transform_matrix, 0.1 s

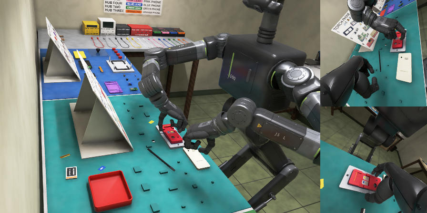R 358 -11 49, 0 -1 -100, -97 24 0, 62, tips 15 8 124, 24 85 125, 6 85 125, -10 40 66, -21 39 59. L 380 216 108, 0 0 -100, -65 76 0, 4, tips 17 -33 107, 18 -61 108, 6 -43 74, -10 -40 66, -21 -39 59. Base. Camera 815 792 634, -39 -79 -47, -92 38 12
right matrix: -0.240 -0.971 -0.005 0.358 -0.971 0.240 -0.007 -0.011 0.008 0.003 -1.000 0.049; gripper: 0.062; thumb: 0.015 0.008 0.124; index: 0.024 0.085 0.125; middle: 0.006 0.085 0.125; ring: -0.010 0.040 0.066; little: -0.021 0.039 0.059
left matrix: -0.764 -0.646 0.001 0.380 -0.646 0.764 -0.005 0.216 0.003 -0.004 -1.000 0.108; gripper: 0.004; thumb: 0.017 -0.033 0.107; index: 0.018 -0.061 0.108; middle: 0.006 -0.043 0.074; ring: -0.010 -0.040 0.066; little: -0.021 -0.039 0.059
base: 0.000 0.000 0.000

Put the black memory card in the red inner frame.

right matrix: -0.414 -0.910 0.005 0.367 -0.910 0.414 0.001 -0.012 -0.003 -0.004 -1.000 0.053; gripper: 0.063; index: 0.024 0.086 0.125; ring: -0.010 0.040 0.065
left matrix: -0.764 -0.646 0.001 0.379 -0.646 0.764 -0.005 0.216 0.002 -0.004 -1.000 0.108; thumb: 0.017 -0.033 0.106; index: 0.017 -0.061 0.108
